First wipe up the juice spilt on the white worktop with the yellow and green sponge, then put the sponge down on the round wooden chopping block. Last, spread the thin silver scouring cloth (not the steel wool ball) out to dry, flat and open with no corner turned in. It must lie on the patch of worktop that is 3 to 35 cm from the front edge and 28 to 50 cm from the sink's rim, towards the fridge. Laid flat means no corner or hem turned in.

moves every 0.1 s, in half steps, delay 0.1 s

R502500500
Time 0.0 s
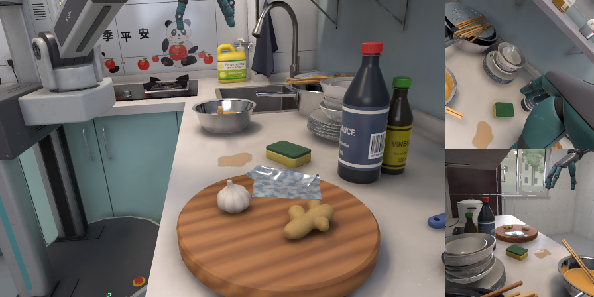C522 R491498444500600500600500507093t515490622i521603619m504605623r487605619l472601598e447459453

R517522494500494500500t500504500i500497501m500496500r500496500l500498501
R539558488500486500500t500505500i500496501m500495500r500495500l500497502
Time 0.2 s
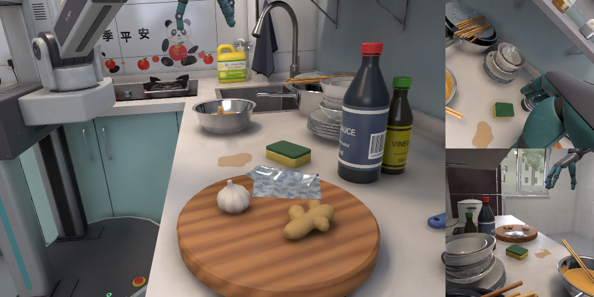C522 R491498444500600500600500507093t515490622i521603619m504605623r487605619l472601598e447459453

R554578482500480500500m500495500
R558582479500478500500t500505500i500497501m500495500r500496500
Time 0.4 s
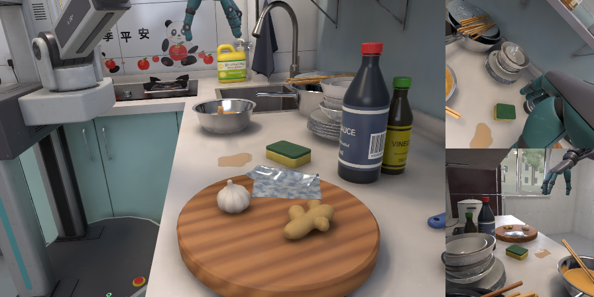C522 R496506442500600500599500514092t515494622i521600620m504601623r488601620l472599600e451464451

R558584479500478500500t500505500i500499500m500495500r500496500l500497501
R556584480500478500500r500496500l500497502
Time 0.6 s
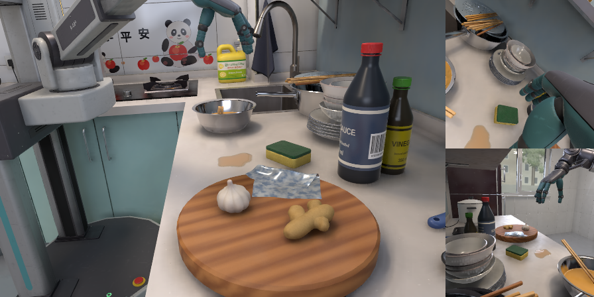C522 R502515440499600500597500522087t515496622i521599620m504599623r488599620l472598600e457471446

R558584479498478498500i500499501m500497500
R558582481498478498500i500500501l500501500
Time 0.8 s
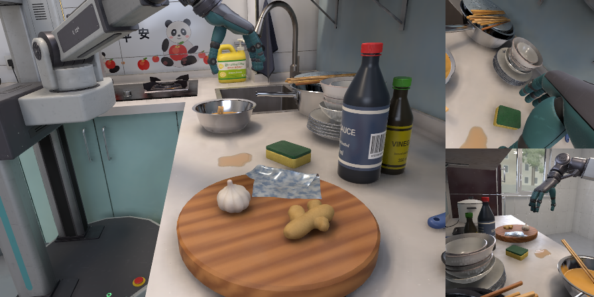C522 R508525437499600500595501531083t515499622i521599620m504596623r488597620l472596601e463478442

R556582480500478500500i500497501l500499501
R556584480500478500500i500499500
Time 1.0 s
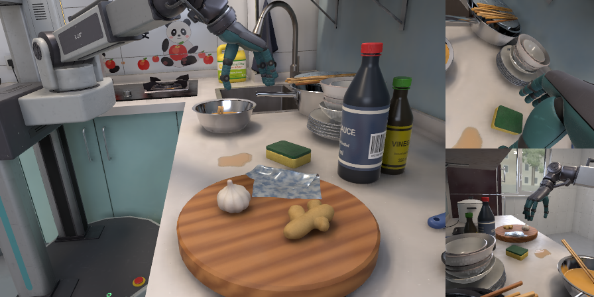C522 R515534435499600500592501539082t515499622i521598621m504595623r488596620l472596601e470486438

R556584480500480498500i500501500
R556582480500480498500t500506500i500499500m500498500
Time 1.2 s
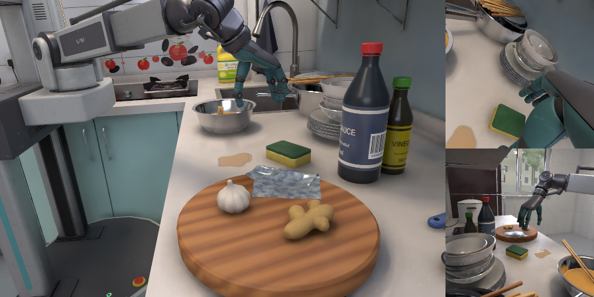C522 R521543433499600500589501546081t515500622i521597621m504595623r488596620l472595602e477493433

R556582482500478498500t500501500i500503499m500501500
R556582482498478500500i500499500m500501500
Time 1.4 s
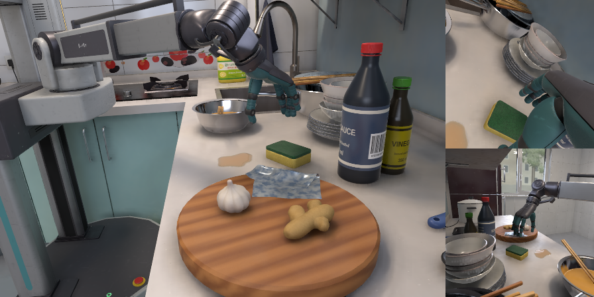C522 R527552431500600501585500553079t515502622i521597621m504594623r488596620l472595602e484501429

R543560485498484500500t500497500m500501500
R519526494t500501500i500495502m500499500
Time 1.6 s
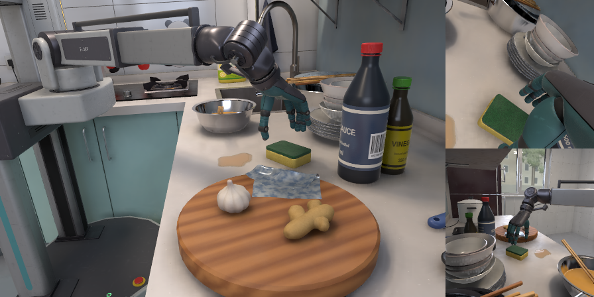C522 R533561429499600500580501560080t515502622i521598620m504595623r488596620l472595602e492509425

Rt500499500i500497501m500499500
Rm500499500
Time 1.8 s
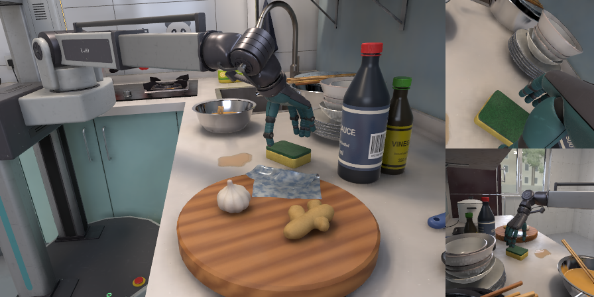C522 R534563428499600500579501561079t515501622i521596621m504595623r488596620l472595602e495512424

Rm500501500
hold
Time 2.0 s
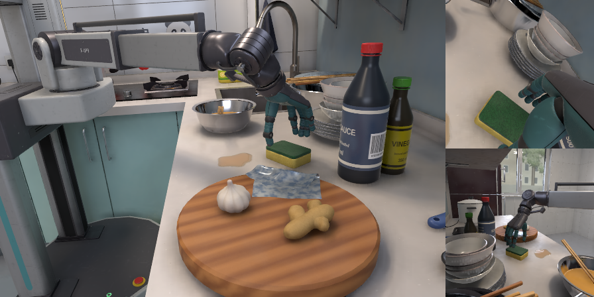C522 R534563428500600500579500561079t515501622i521595622m504595623r488596620l472595602e494512424

R502504502t500501500i500499500m500499500r500499500l500499500
R509520511t500504500i500498500m500498500r500498500
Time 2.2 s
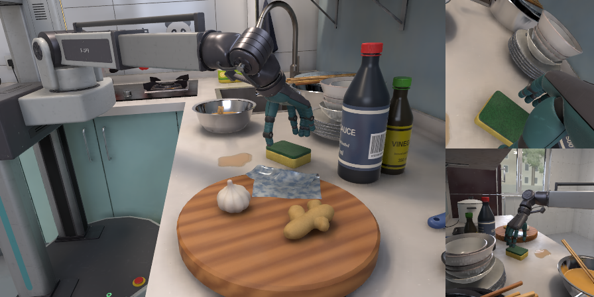C522 R534563428500600500579500561080t515500622i521595622m504595623r488596620l472595602e494512424

R516536518502498498500t500501500i500499500r500499500
R513538513r500499500l501498501
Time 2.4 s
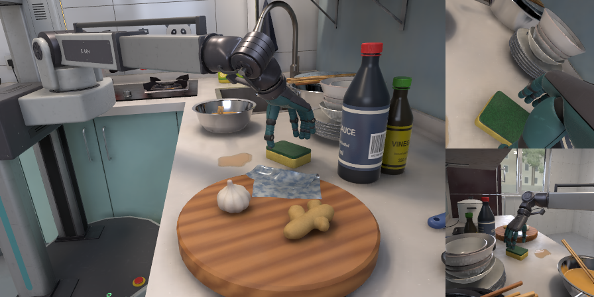C522 R535566430500600500579500561076t515502622i521593622m504594623r488595620l472594602e495514425

R507534505
R502530502
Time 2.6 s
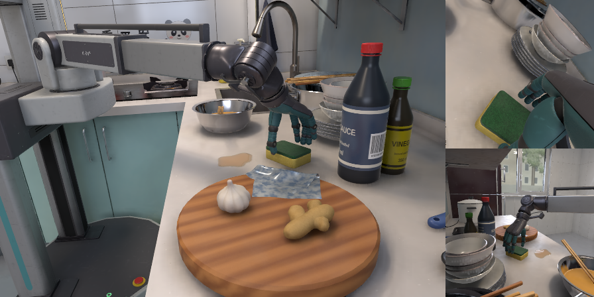C522 R536570431501600501579499562076t515502622i521593622m504593623r488595620l472593603e496518426

R500526502l500501500
R500516502
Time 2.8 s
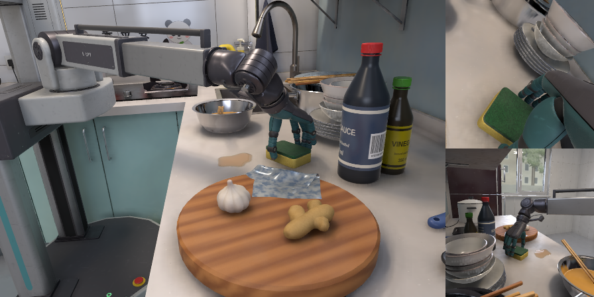C522 R536573431501600501579499562077t515502622i521593622m504593623r488594620l473592603e496520426

hold
Ri500497501
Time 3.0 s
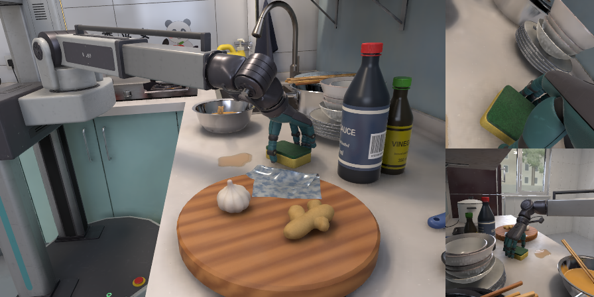C522 R536574431501600501579499562077t515502622i521593622m504593623r488594620l472593603e496522426

Rt500503500i500488501m500496500r500497500l500497501
Rt500507500m500493500r500493500l500494502
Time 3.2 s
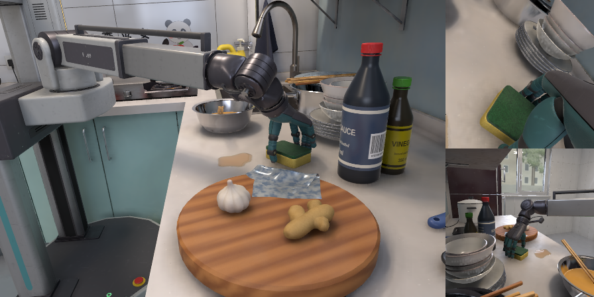C522 R536574431501600501579499562076t515502622i521592622m504593623r488594620l472593603e496522426

Rt500510500i500492501m500490500r500490500l500491503
Rt500510500i500495500m500489500r500489500
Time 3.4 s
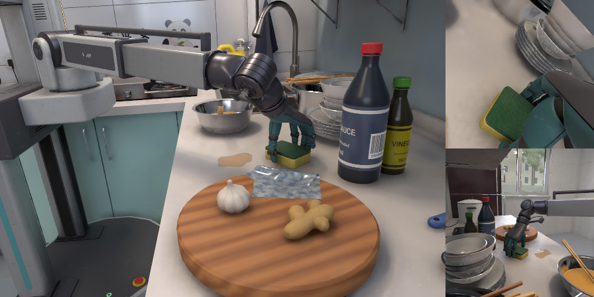C522 R536574431501600501579499562066t515505622i521583623m504589623r488590620l472589604e496522426

Rt500509500m500495500r500496500l500494502
Rt500508500i500497500m500495500r500496500l500499500
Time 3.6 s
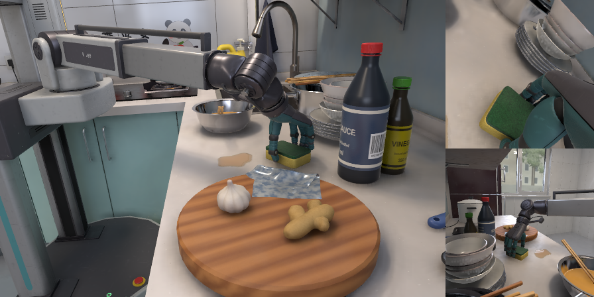C522 R536574431501600501579499562059t515509622i521582623m504583623r488583620l472584606e496522426

Rt500503500i500501500m500499500r500495500l500498501
Rt501504499i500496500m500496499r500492500l500496501
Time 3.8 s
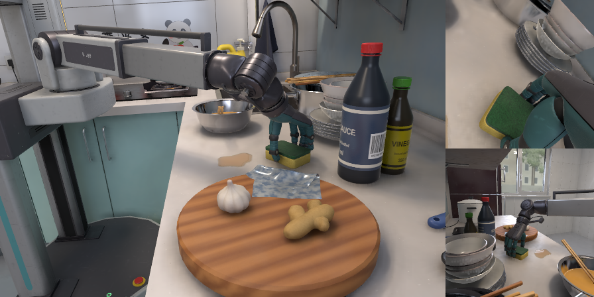C522 R536574431501600501579499562056t515511623i521582623m504582623r488583620l472583606e496522426

Rt501511498i500491500m500494499r500492500l500493502
Rt501516498i500489500m500492499
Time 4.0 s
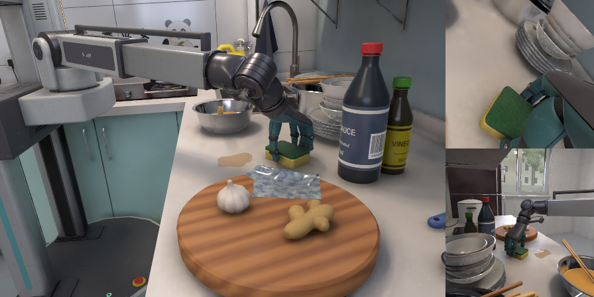C522 R536574431501600501579499562055t515511622i521581623m504581623r488579620l472581607e496522426

Ri500490499m500493499r500494500l500495501
Rt500515498i500491499m500493499r500494500l500496500
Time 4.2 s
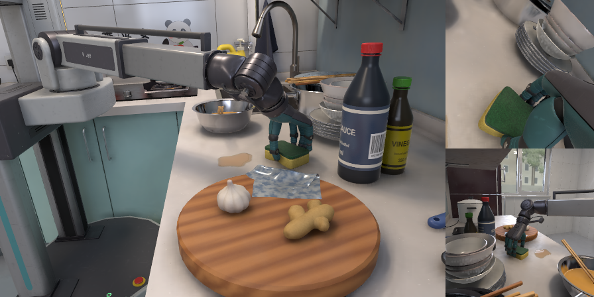C522 R536574431501600501579499562047t516515622i521577623m504577623r488577620l472577607e496522426

Rt500511498r500494499l500495500
Rt499507499i500496500m500496500r500494499
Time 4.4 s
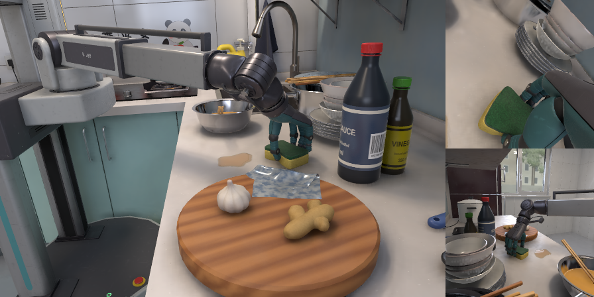C522 R536574431501600501579499562043t516517622i521574623m504575622r487574620l472574608e496522426

Rt499504499i500497500l500497500
Rr500495500l500497500
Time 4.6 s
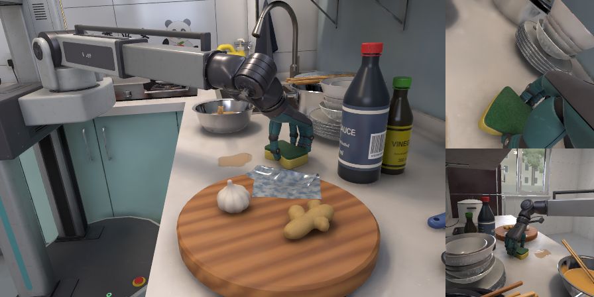C522 R536574431501600501579499562043t516516622i521574623m504574622r487572620l472572607e496522426

R500498502t499504500
R491484505500508502500t499503500i500497500
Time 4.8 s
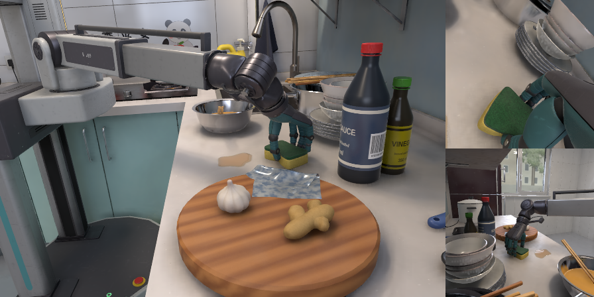C522 R536574431501600501579499562044t516515622i521574623m504573623r487571620l472571607e496522426

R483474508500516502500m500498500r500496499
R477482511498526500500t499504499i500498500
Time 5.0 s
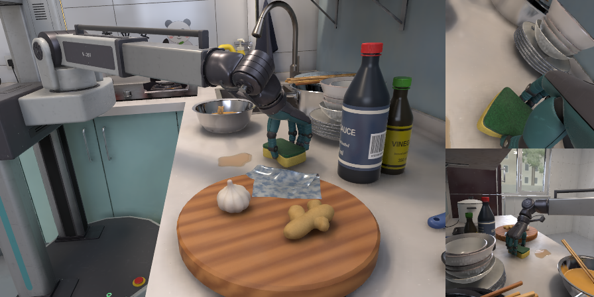C522 R535572432500600501581500558046t516513623i521574623m504573623r487571620l472570607e495521427

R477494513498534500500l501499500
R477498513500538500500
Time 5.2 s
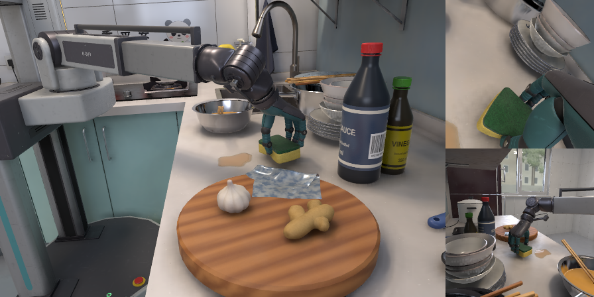C522 R532570433500600500587500549046t516513623i521575623m504573623r487570620l472570607e491519430

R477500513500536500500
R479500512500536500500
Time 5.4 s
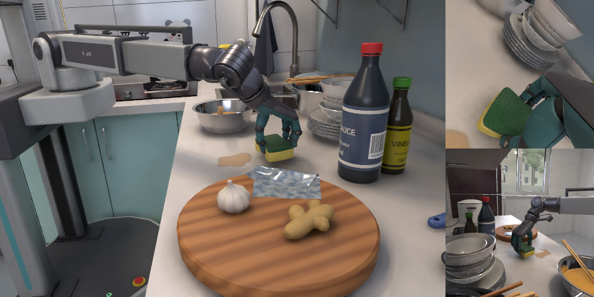C522 R529570434500600500593500536046t517513623i521575623m504573623r487570620l473569607e486519434

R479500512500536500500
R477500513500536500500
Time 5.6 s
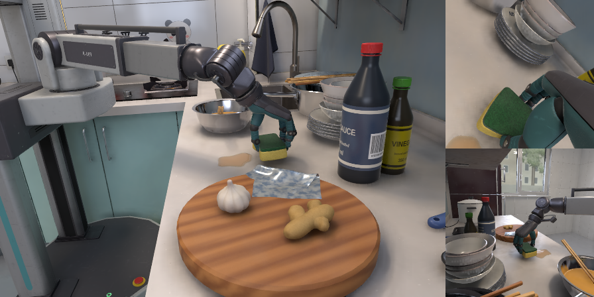C522 R527570435500600500597500523046t517513623i521575623m504573623r487570620l473569607e481519439

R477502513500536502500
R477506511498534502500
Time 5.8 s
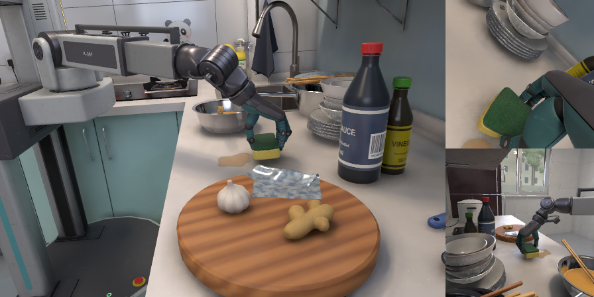C522 R524570436500600501600500509046t517513623i521575623m504573623r487570620l473569607e477519444

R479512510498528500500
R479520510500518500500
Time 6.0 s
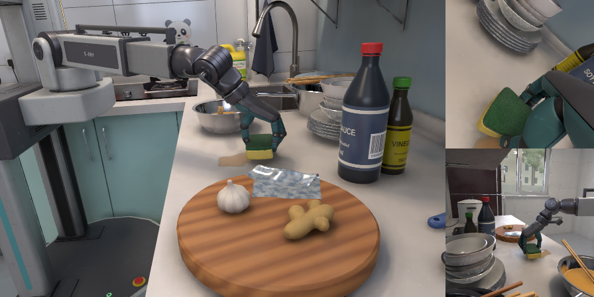C522 R522571437500600500600500496046t517513623i521575623m504573623r487570620l473569607e474519448

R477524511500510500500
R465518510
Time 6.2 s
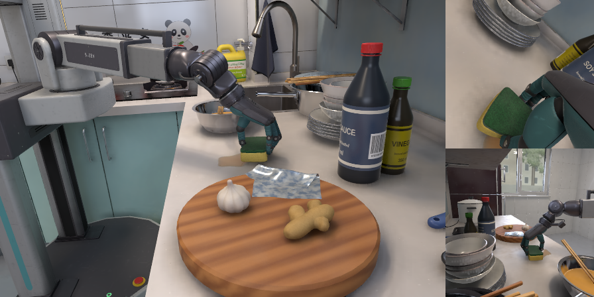C522 R519574439500600500600500490046t517513623i521575623m504573623r487570620l473569607e471521451

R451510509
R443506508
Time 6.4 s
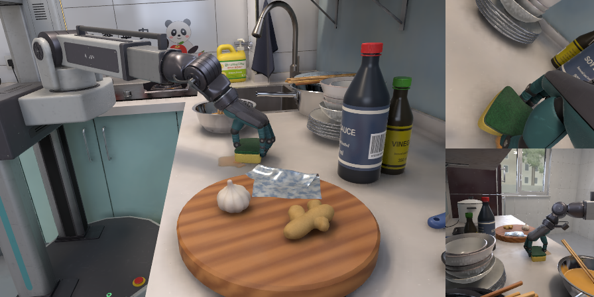C522 R515575440500600500599500489045t517514622i521575623m504573623r487570620l473569607e468522453

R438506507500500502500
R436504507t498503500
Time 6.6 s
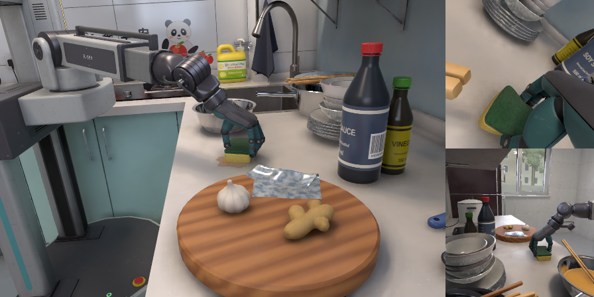C522 R508575440500600500599500489045t517514622i521575623m504573623r487570620l473569607e462522454

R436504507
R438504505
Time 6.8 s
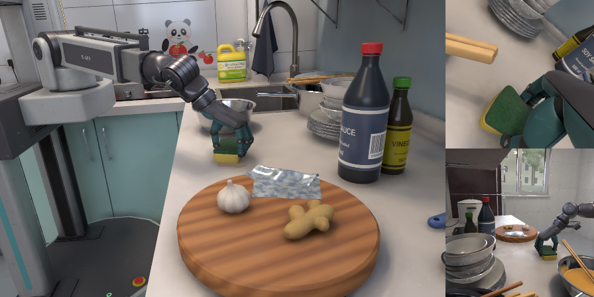C522 R501575441500600500599500489046t517514622i521575623m504573623r487570620l473570607e455522456

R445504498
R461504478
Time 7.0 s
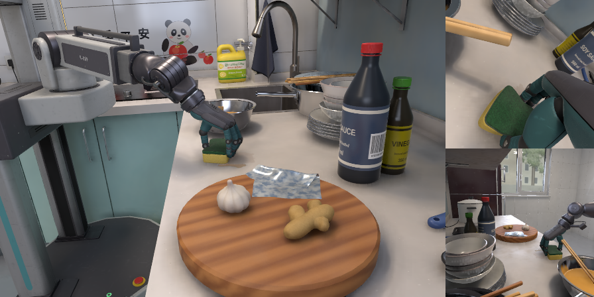C522 R495575441500600500599500489046t516513623i521575623m504573623r487570620l473570607e449522457

R477502460
R490502447
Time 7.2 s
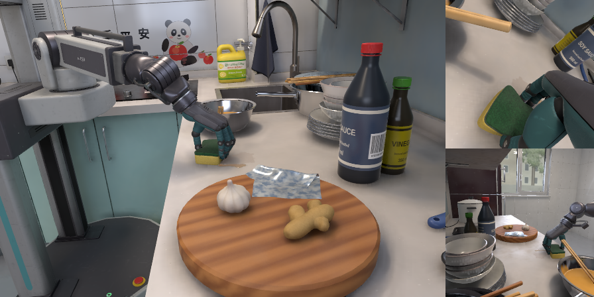C522 R491575439500600500599500489046t517513623i521575623m504573623r487570619l473569607e445522456

R504504445
R528504459
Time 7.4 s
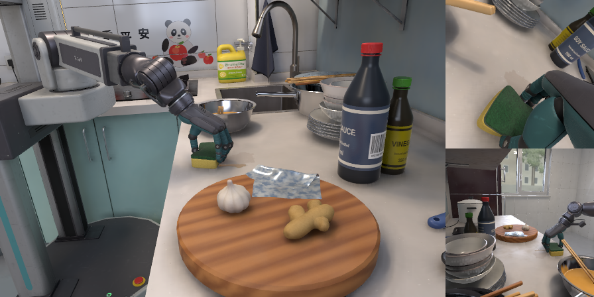C522 R490575433500600500599500489047t517512623i521575623m504573623r487569619l473569607e444522451

R550502476
R561502487
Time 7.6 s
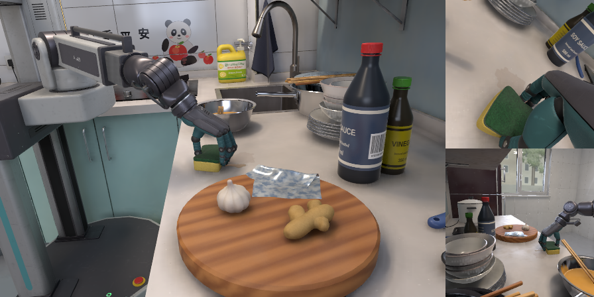C522 R494575429499600500599501489047t517512623i521575623m504572623r487569619l473569607e447522446

R566504493
R566502493
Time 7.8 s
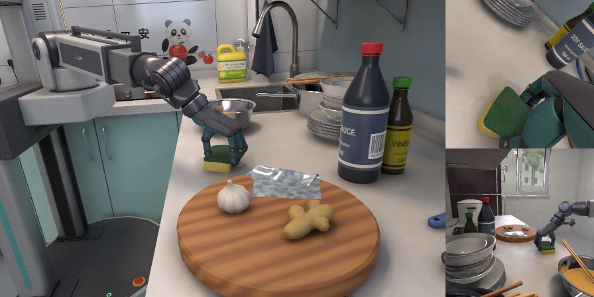C522 R500575428499600500599501489047t517512623i521574623m504572623r487569619l473569607e453522445

R568502493
R568504493
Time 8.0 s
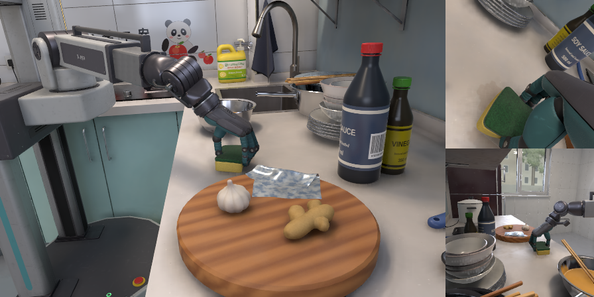C522 R507575427499600500599501489047t516512623i521574623m504572623r487569619l473569607e459522443

R560504493
R538502496
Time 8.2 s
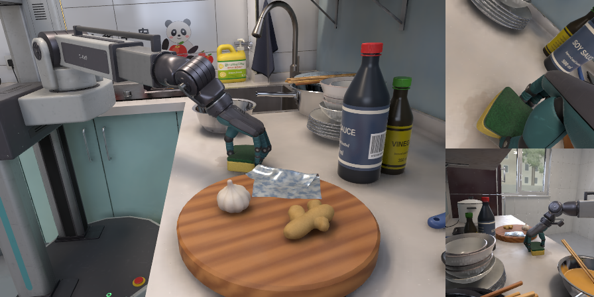C522 R514575427499600500599501489047t516512623i521574623m504572623r487569619l473569607e466522442

hold
hold
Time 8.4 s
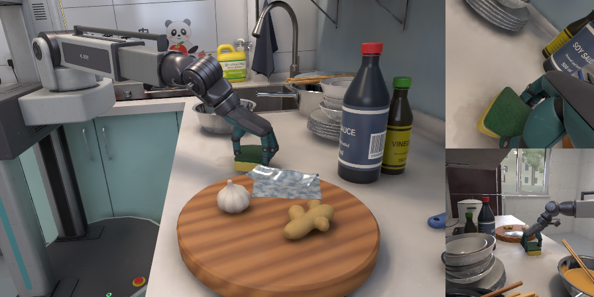C522 R516575426499600500599501489047t516512623i521574623m504572623r487569619l473569607e469522441

R504500498
R501476488
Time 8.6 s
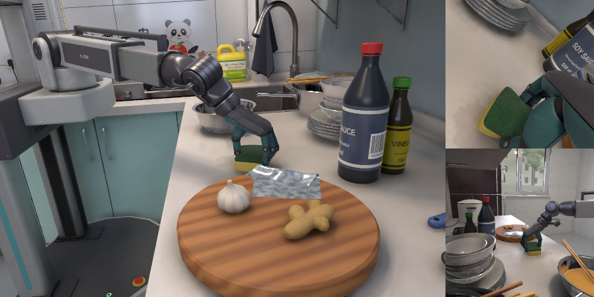C522 R516575426499600500599501489047t516512623i521574623m504572623r487569619l473569607e469522441

R497450474500502500500
R493440451500512500500
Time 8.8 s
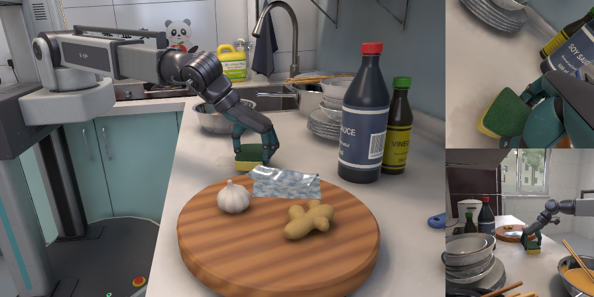C522 R516571424499600500599501489047t516512623i521575623m504573623r487569619l473569607e469521440

R490446431500524500500
R487450421500530500500
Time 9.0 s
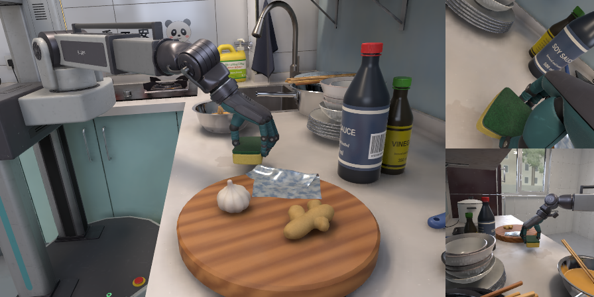C522 R515565418499600500598501483047t516512623i521575623m504573623r487569619l473569607e469515437

R487452415498532500500
R487452415498532500500
